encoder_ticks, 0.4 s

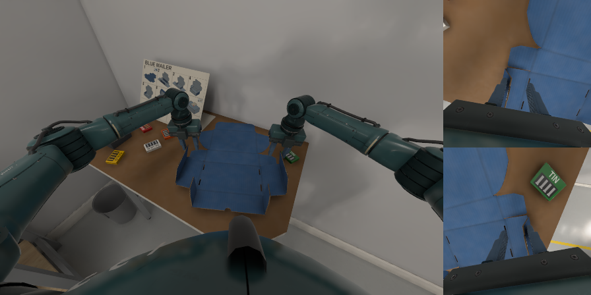R joints 70 27 -77 68 77 -83 39, 563 -160 97, -1 10 -99, -1 -99 -10, 41. L joints 68 28 -73 67 75 -86 36, 564 181 97, -2 -8 -100, 1 -100 8, 40. Torso joints 494. Base. Camera 110 8 573, 69 7 -72, 10 -99 0
2848,2360,1172,2820,2927,1099,2492,41,2826,2371,1217,2810,2897,1068,2462,40,494,0,0,2048

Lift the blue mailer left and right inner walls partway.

2840,2346,1174,2759,2924,1124,2444,41,2829,2361,1198,2753,2909,1106,2419,40,494,0,0,2048
